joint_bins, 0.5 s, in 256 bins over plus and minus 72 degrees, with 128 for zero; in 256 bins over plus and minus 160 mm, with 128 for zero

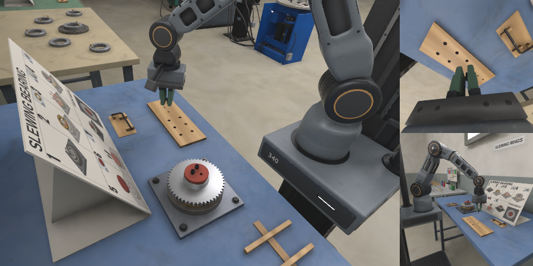R joints 47 26 104 0 49 -98, 369 -328 104, 0 0 -100, 78 -62 1, 9. Torso joints 505. Base. Camera 652 214 482, -47 -61 -63, -83 55 8

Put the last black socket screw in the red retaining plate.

113 116 142 128 127 108 17 128 128 128 128
